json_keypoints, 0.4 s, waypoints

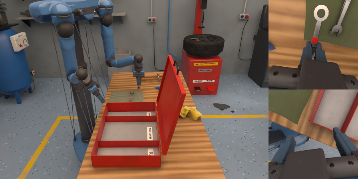R 343 -243 144, 21 39 -90, 88 -47 0, 94. L 395 190 81, 0 1 -100, -87 -49 0, 12. Base. Camera 1235 -1149 834, -49 74 -45, 84 54 -4
{"right": {"points": [317.8, -289.6, 251.9, 292.5, -216.4, 144.0, 393.3, -269.6, 144.5]}, "left": {"points": [395.4, 188.7, 201.1, 381.2, 182.1, 81.1, 408.8, 197.7, 81.1]}, "base": [0.0, 0.0, 0.000]}

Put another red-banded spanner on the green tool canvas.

{"right": {"points": [317.8, -289.7, 251.9, 292.5, -216.4, 144.0, 393.4, -269.6, 144.5]}, "left": {"points": [399.3, 86.1, 190.5, 386.7, 79.4, 70.5, 411.3, 93.3, 70.4]}, "base": [0.0, 0.3, 0.000]}
